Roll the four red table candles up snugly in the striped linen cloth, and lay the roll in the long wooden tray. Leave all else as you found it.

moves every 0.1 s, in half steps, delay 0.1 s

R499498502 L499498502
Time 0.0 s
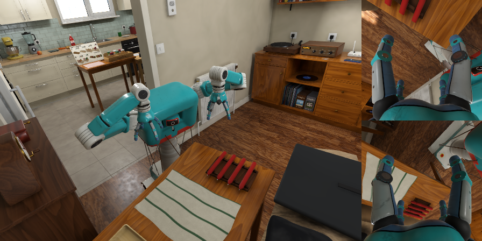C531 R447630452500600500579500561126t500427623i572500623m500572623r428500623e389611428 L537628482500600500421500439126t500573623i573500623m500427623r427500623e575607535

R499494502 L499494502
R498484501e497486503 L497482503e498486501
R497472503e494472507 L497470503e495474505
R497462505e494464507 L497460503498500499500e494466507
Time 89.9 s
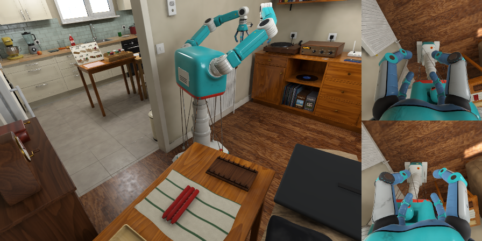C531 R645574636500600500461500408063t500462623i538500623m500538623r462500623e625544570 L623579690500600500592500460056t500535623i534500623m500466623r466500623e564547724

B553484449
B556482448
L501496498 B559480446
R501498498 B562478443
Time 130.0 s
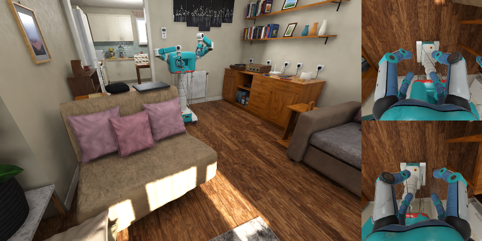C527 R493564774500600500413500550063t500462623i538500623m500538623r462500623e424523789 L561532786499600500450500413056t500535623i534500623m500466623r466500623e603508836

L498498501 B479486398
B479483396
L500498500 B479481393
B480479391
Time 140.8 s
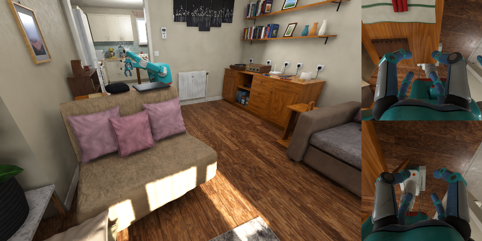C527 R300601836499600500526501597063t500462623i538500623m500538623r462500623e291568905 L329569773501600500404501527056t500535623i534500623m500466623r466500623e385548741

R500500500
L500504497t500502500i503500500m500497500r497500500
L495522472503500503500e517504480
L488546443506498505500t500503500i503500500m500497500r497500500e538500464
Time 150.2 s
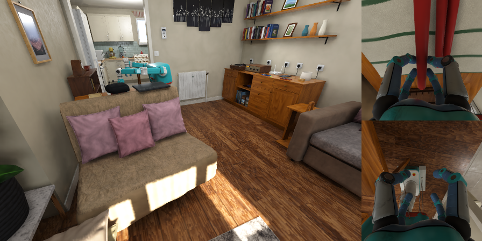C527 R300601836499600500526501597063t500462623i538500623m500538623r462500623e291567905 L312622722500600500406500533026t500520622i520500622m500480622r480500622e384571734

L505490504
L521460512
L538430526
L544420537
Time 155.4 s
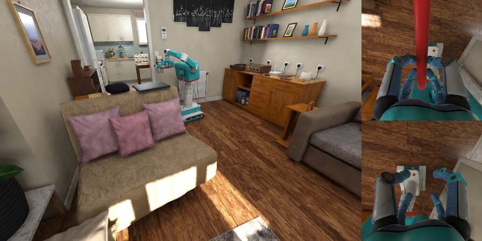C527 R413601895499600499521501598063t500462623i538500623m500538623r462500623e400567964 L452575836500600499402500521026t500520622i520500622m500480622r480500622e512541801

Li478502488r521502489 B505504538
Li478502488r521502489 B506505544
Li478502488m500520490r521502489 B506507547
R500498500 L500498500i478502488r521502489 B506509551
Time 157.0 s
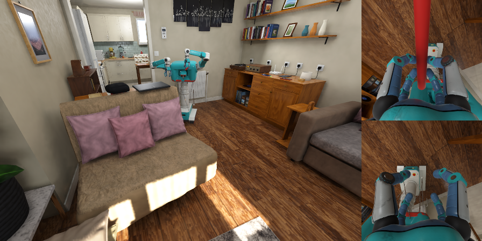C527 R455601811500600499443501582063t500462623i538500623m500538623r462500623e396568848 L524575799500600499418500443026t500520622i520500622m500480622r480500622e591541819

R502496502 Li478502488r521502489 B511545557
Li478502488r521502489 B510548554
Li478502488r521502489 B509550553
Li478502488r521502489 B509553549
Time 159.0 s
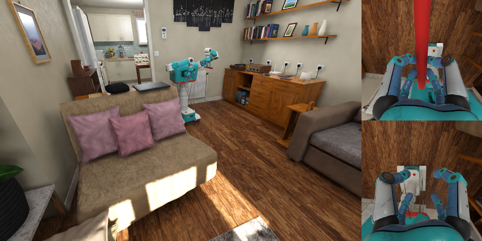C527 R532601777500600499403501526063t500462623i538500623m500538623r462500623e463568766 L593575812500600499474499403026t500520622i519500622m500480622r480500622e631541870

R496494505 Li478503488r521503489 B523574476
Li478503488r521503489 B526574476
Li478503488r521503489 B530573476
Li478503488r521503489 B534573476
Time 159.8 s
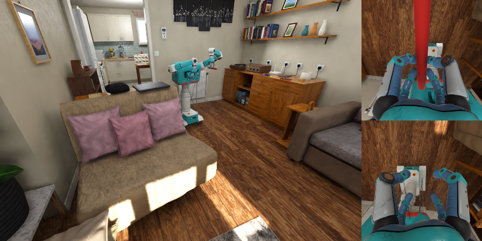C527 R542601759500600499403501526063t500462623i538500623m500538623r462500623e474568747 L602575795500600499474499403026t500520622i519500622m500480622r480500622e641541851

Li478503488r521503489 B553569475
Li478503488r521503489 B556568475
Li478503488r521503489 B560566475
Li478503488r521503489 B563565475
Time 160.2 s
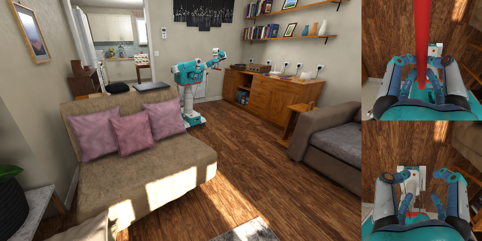C527 R553601739500600499403501526063t500462623i538500623m500538623r462500623e484568729 L614575775500600499474499403026t500520622i519500622m500480622r480500622e652541833

Li478503488r521503489 B565564475
Li478503488m500520491r521503489 B568563475
Li478503488r521503489 B570562474
Li478503488r521503489 B572560474
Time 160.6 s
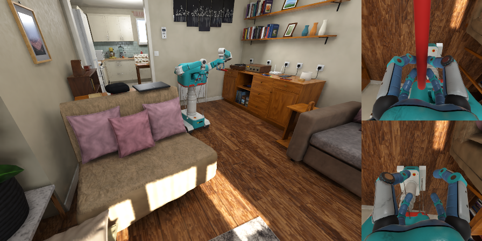C527 R566601717500600499403501526063t500462623i538500623m500538623r462500623e497567707 L627575752500600499474499403026t500520622i519500622m500480622r480500622e665541811

Li478503488r521503489 B575559474
Li478503488r521503489 B577558474
Li478503488m500520490r521503489 B578556474
Li478503488r521503489 B579555474
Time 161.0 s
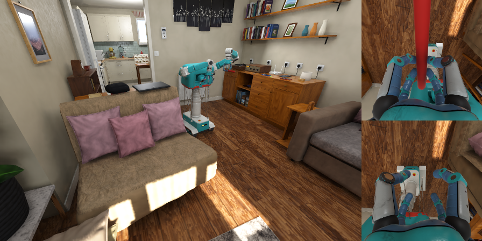C527 R581601691500600499403501526063t500462623i538500623m500538623r462500623e512568681 L642575726500600499474500403026t500520622i519500622m500480622r480500622e680541785

Li478503488r521503489 B580553473
Li478503488r521503489 B581552473
R497498500 Li478503488r521503489 B581550473
Li478503488r521503489 B581548473
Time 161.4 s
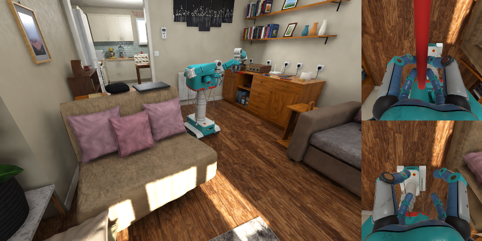C527 R595601666500600499403501526063t500462623i538500623m500538623r462500623e528567653 L656575702500600499474500403026t500520622i519500622m500480622r480500622e696541757

Lt500483491i478503488r521503489 B581547473
Li478503488r521503489 B582545473
L497498500i478503488r521503489 B581544472
Lt500484491i478503488r521503489 B580542472
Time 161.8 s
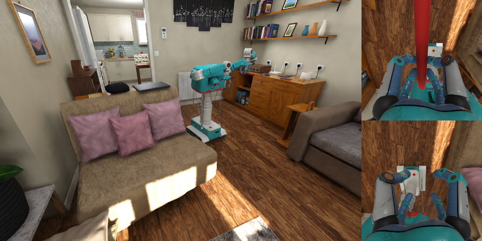C527 R613601634500600499403501526063t500462623i538500623m500538623r462500623e544568625 L674575670500600499474499403026t500520622i519500622m500480622r480500622e712541729

L497496503i478503488r521503489 B579541473
Li478503488r521503490 B578539473
Li478503488r521503490 B577538473
Li478503488r521503490 B575536472
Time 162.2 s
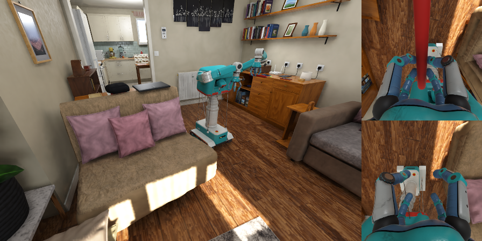C527 R627601610500600499403501526063t500462623i538500623m500538623r462500623e560567597 L688575646500600499474499403026t500520622i520500622m500480622r480500622e728541701

Li478503488r521503489 B573535472
Li478503488r521503489 B571534473
Li478503488r521503489 B568532473
Li478503488r521503489 B565531473
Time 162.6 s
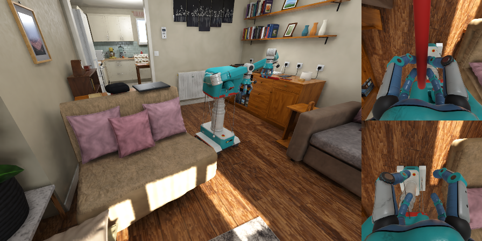C527 R644601581500600499403501526063t500462623i538500623m500538623r462500623e575567571 L705575616500600499474500403026t500520622i520500622m500480622r480500622e743541675

Li478503488r521503489 B562530473
Li478503488r521503489 B559529473
Li478503488r521503489 B556528472
Li478503488r521503489 B552527472
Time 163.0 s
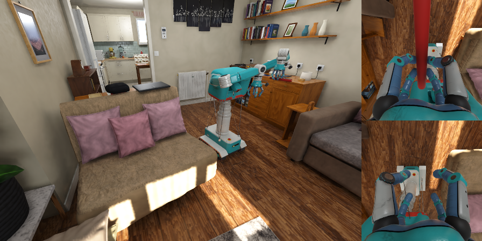C527 R656601559500600499403501526063t500462623i538500623m500538623r462500623e587567549 L717575594500600499474500403026t500520622i520500622m500480622r480500622e756541653

Lt500484492i478503488r521503489 B548526473
Li478503488r521503489 B545525473
Li478503488r521503489 B542524473
Li478503488r521504489 B537524473
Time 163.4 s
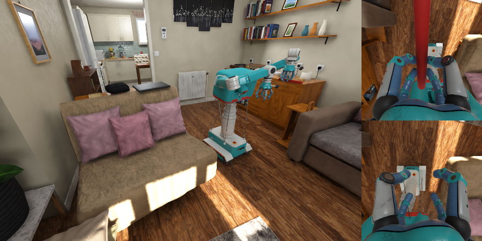C527 R666601542500600499403501526063t500462623i538500623m500538623r462500623e597567532 L727575577500600499474499404026t500520622i520500622m500480622r480500622e765541635

Li478503488r521504489 B533523473
Li478503488r521504489 B529523473
Li478503488r521504489 B525522473
Li478504488r521504489 B521522473
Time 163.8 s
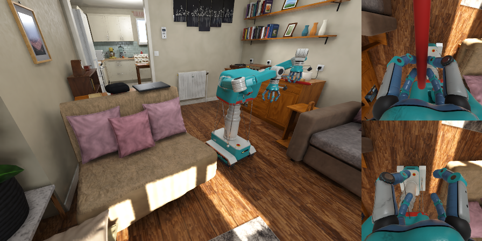C527 R672601531500600499404501526063t500462623i538500623m500538623r462500623e603567521 L733575567500600499474500404026t500520622i519500622m500480622r480500622e772541624

Li478504488r521504489 B516522473
Li478504488r521504489 B512522473
R496496502 L496496502i478504488r521504489 B508521476
Li478504488r521504489
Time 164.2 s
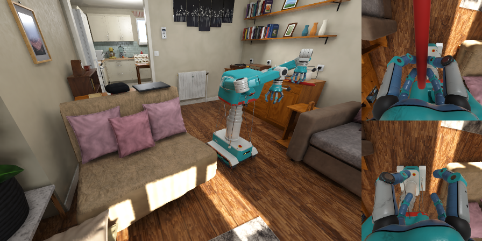C527 R674601525500600499404500528063t500462623i538500623m500538623r462500623e605567517 L735575559500600500472500404026t500520622i519500622m500480622r480500622e775541617

L498496503i478504488r521504489
Li478504488r521504489
Li478504488r521504489
R500498500 Li478504488r521504489
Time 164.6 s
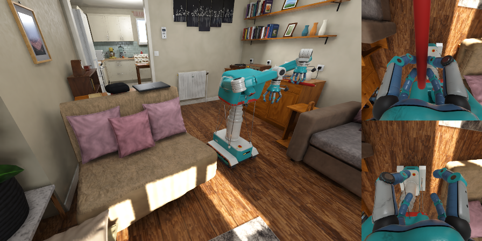C527 R670601524500600499405501531063t500462623i538500623m500538623r462500623e601567518 L733575557500600499469499405026t500520622i519500622m500480622r480500622e774541613

Li478504488r521504489
R500496503 Li478504488r521504489
Li478504488r521504489
Li478504488r521504489
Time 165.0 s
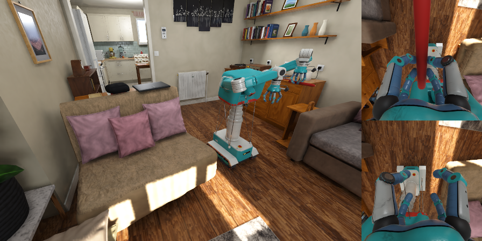C527 R670601524500600499405501531063t500462623i538500623m500538623r462500623e601568518 L733575556500600499469500405026t500520622i519500622m500480622r480500622e774541613

Li478504488r521504489 B500500500
Li478504488r521504489 E490498
Li478504488r521504489 E465495
Li478504488r521504489 E432490
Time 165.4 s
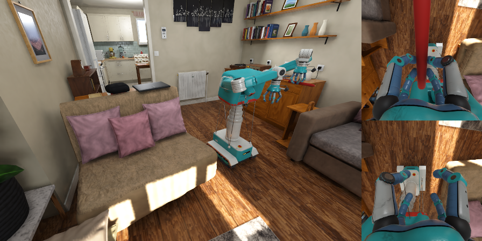C527 R670601524500600499405501531063t500462623i538500623m500538623r462500623e601567519 L733575556500600500469500405026t500520622i519500622m500480622r480500622e774541613

Li478504488r521504489 E405486
Li478504488r521504489 E393485
Li478504488r521504489 E401486
Li478504488r521504489 E427490
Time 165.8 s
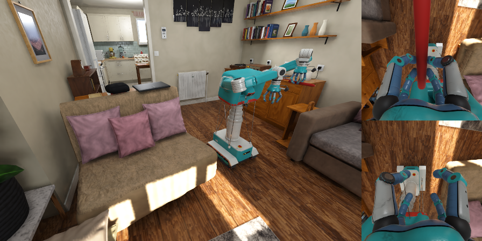C527 R670601524500600499405501531063t500462623i538500623m500538623r462500623e601567518 L733575556500600499469500405026t500520622i519500622m500480622r480500622e774541613

Li478504488r521504489
Li478504488r521504489
Li478504488r521504489
Li478504488r521504489
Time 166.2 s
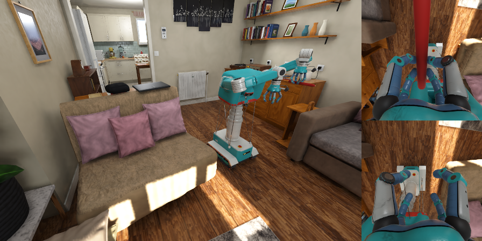C527 R670601524500600499405501531063t500462623i538500623m500538623r462500623e601567518 L733575556500600499469500405026t500520622i519500622m500480622r480500622e774541613

Li478504488r521504489
Li478504488r521504489
Li478504488r521504489
Li478504488r521504489 B504500500
Li478504488r521504489 B517500500
Li478504488r521504489 B532500500
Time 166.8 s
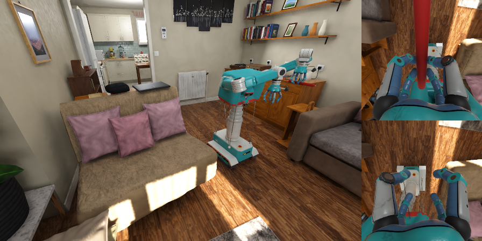C527 R671601524500600499405501531063t500462623i538500623m500538623r462500623e601567517 L733575556500600499469499405026t500520622i519500622m500480622r480500622e775541612

Li478504488r521504489 B542500497
Li478504488r521504489 B546499496
Li478504488r521504489 B544499495
Li478504488r521504489 B534499495
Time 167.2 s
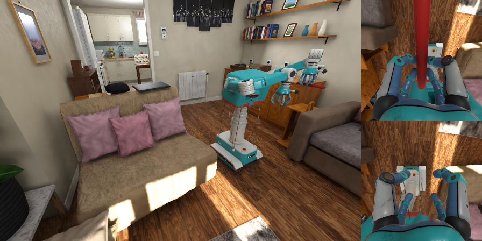C527 R680601508500600499405500530063t500462623i538500623m500538623r462500623e610568502 L742575541500600500470500405026t500520622i519500622m500480622r480500622e783541598

Li478504488r521504488 B519499496
Li478504488r521504488 B509499495
Li478504488r521504489 B508499493
Li478504488r521504489 B512498487
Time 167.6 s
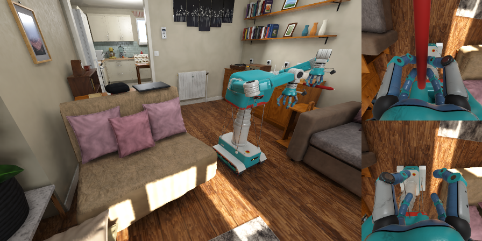C527 R683601500500600499405500531063t500462623i538500623m500538623r462500623e613567494 L746575532500600500469500405026t500520622i520500622m500480622r480500622e787541588

Li478504488r521504489 B517498480
Li478504488r521504489 B522497476
R498498500 Li478504488r521504489 B527496472
L498498498i478504488r521504489 B533494470
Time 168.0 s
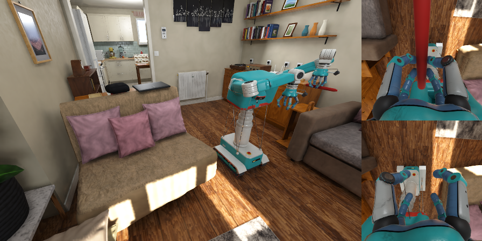C527 R679601493500600499407501537063t500462623i538500623m500538623r462500623e609567491 L743575520500600499462499407026t500520622i520500622m500480622r481500622e789541574

Li478504488r521504489 B539493468
Li478504488r521504489 B544492467
Li478504488r521504489 B548490467
Li478504488r521504489 B552489464
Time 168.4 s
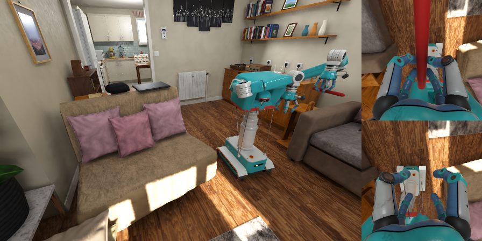C527 R667601477500600499414501551063t500462623i538500623m500538623r462500623e598568487 L735575495500600499449499414026t500520622i520500622m500480622r481500622e788541540

Li478504488r521504489 B556487460
Li478504488r521504489 B560486455
R498498501 Li478504488r521504489 B564484452
Li478504488r521504489 B567482450
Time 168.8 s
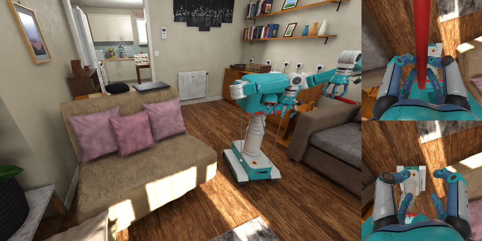C527 R651601457500600499425501566063t500462623i538500623m500538623r462500623e585568479 L721575461500600499434499425026t500520622i520500622m500480622r481500622e782541496

Li478504488r521504489 B570480447
R498496501 Li478504488r521504489 B572479445
L498496501i478504488m500520489r521504489 B575477443
Li478504488r521504489 B577475442
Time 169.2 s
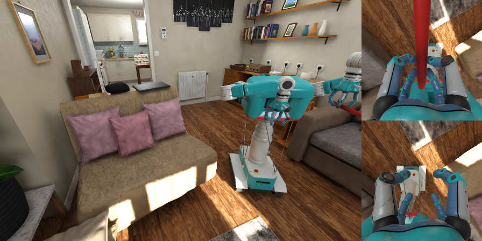C527 R627601437500600499442501582063t500462623i538500623m500538623r462500623e568568474 L696575425500600499418499442026t500520622i519500622m500480622r481500622e763541446

Li478504488r521504489 B578473441
Li478504488r521504489 B578471442
Li478504488r521504489 B578470443
Li478504488m500520490r521504489 B577468443
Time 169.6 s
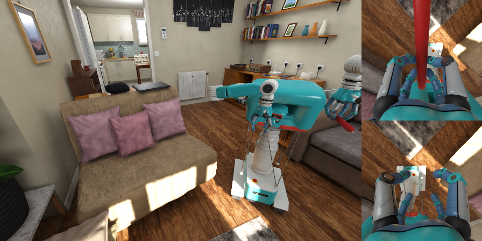C527 R600601423499600499461501592063t500462623i538500623m500538623r462500623e548568471 L665575397500600500408499461026t500520622i519500622m500480622r481500622e730541396

Li478504488r521504489 B576466444
Li478504488r521504489 B574464447
L499496502i478504488r521504489 B571463450
Li478504488r521504489 B567461452
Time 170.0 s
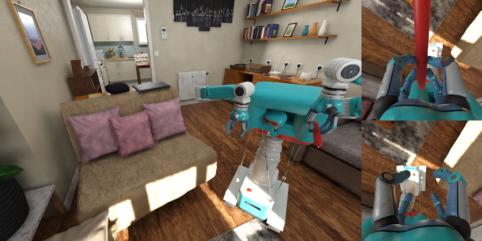C527 R563601412499600499487501599063t500462623i538500623m500538623r462500623e528568473 L619575370500600500401500487026t500520622i519500622m500480622r481500622e687541356

Li478504488r521504489 B563458439
R476514490 Lt500485492i478504488r521504489 B562461445
Li478504488r521504489 B559466454
Li478504488r521504489 B554465455
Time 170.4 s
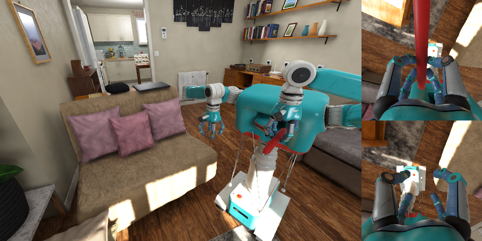C527 R528602413501600499506501600063t500462623i538500623m500538623r462500623e510568476 L575575361501600499400501506026t500520622i519500622m500480622r481500622e644542333

Li478504488r521504489 B548463475
Li478504488r521504489 B542462481
Li478504488r521504489 B536461482
L503508492i478504488r521504489 B530460484
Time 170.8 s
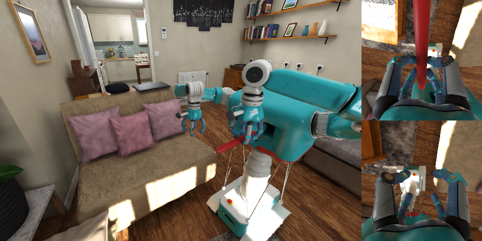C527 R509600416499600499523501597063t500462623i538500623m500538623r462500623e498567480 L546574357499600499403499523026t500520622i519500622m500480622r481500622e609542316

Li478504488r521504489 B525459494
R504498498 Li478504488r521504489 B519458501
Li478504488r521504489 B512457506
Li478504488r521504489 B506456512
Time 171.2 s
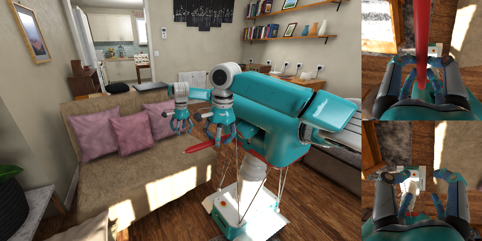C527 R495601419499600500532501595063t500462623i538500623m500538623r462500623e491567484 L527574356500600500405500532026t500520622i519500622m500480622r481500622e586542311

Li478504488r521504489 B502455519
Li478504488r521504489 B507455522
L502502496i478504488r521504489 B520456522
Li478504488r521504489 B533457522
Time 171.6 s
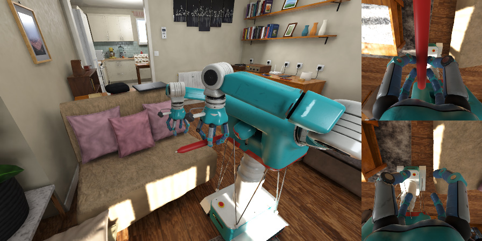C527 R492600419499600499534501594063t500462623i538500623m500538623r462500623e488567484 L522574356499600500406499534026t500520622i519500622m500480622r481500622e579542309

Li478504488r521504489 B540458522
Li478504488r521504489 B539458523
Li478504488r521504489 B531459524
Li478504488r521504489 B516459524
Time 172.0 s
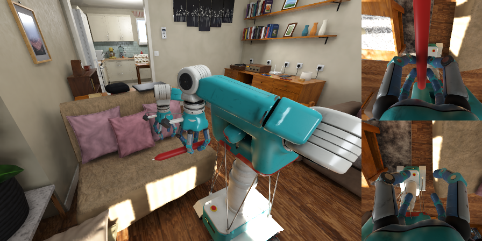C527 R475601411499600500534500594063t500462623i538500623m500538623r462500623e472567477 L505575348500600500406500534026t500520622i519500622m500480622r481500622e563542301

Li478504488r521504489
R508498498 L510498500i478504488r521504489
Li478504488r521504489
Li478504488r521504489
